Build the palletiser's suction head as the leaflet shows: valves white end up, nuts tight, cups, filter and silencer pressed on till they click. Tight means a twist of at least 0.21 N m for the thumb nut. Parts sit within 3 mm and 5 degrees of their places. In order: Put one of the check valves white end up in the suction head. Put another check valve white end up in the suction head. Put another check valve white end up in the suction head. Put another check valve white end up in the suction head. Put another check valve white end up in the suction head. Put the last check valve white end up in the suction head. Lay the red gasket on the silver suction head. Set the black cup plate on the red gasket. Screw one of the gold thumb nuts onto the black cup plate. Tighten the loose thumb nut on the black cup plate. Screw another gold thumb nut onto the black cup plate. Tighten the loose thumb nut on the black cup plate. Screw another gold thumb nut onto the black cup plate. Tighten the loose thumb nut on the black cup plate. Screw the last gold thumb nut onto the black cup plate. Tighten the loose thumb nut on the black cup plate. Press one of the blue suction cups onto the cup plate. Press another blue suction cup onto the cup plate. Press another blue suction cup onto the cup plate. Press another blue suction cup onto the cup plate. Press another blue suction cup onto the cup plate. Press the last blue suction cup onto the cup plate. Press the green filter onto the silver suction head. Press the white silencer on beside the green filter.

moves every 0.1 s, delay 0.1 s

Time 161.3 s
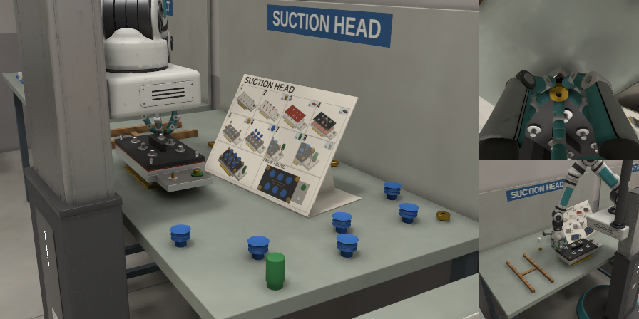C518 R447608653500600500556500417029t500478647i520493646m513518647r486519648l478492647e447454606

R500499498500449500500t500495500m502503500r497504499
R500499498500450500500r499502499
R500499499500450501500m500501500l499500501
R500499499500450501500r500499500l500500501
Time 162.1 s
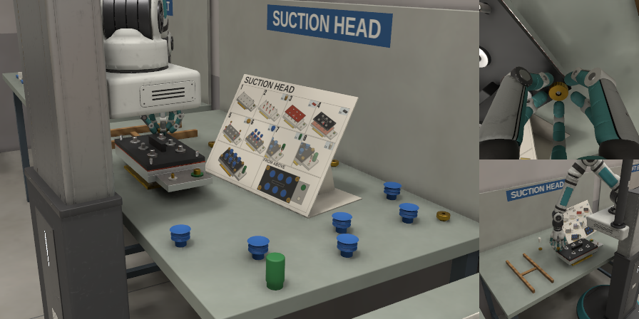C518 R447607653500600500584500554038t500473647i525491646m515522647r484522647l474492647e447454605

R500499499500449500500
R500499499500450500500
R500499499500450500500
R500499499500450500500
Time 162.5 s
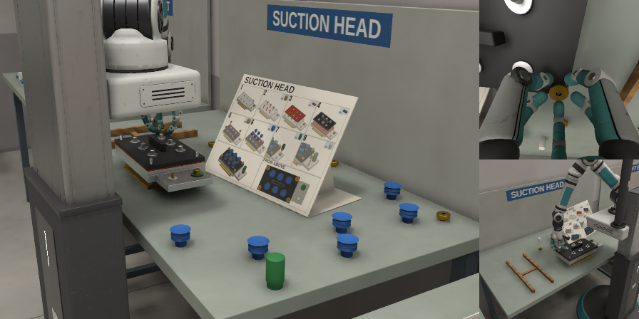C518 R447607653500600500522500597038t500473647i525491646m515522647r484522647l475492647e447454605

R500500499500450500500
R500500499500450500500
R500499499501450500500
R500499499501449500500
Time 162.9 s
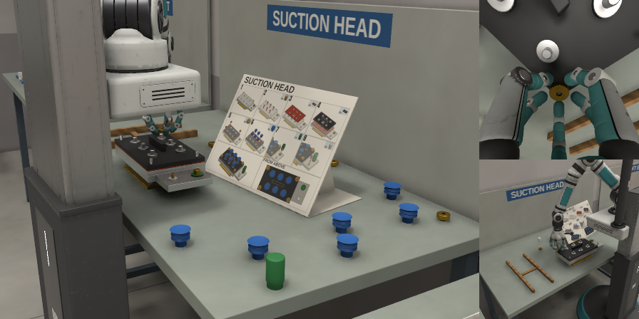C518 R447608653499600500448500585038t500473647i525491646m515522647r484522647l475492647e447454606

R500499499500449499500
R500499499500450499500
R500499499500450500500
R500499498500450500500
